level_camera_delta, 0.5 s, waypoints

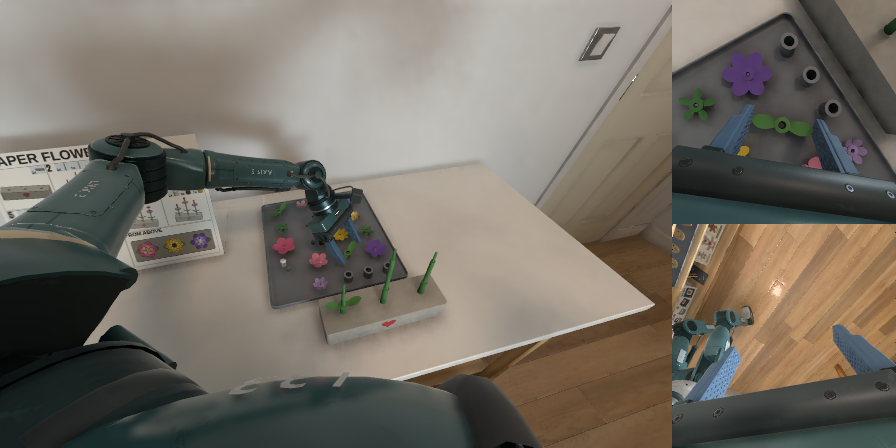R 575 209 -139, 0 100 0, 90 0 -44, 110. L 31 496 425, 44 86 -25, -50 0 -87, 69. Base. Head 26 44. Camera 1357, 0 70 72, 100 0 0

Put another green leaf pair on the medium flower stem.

L529411480500431500496 B500500500 E500500
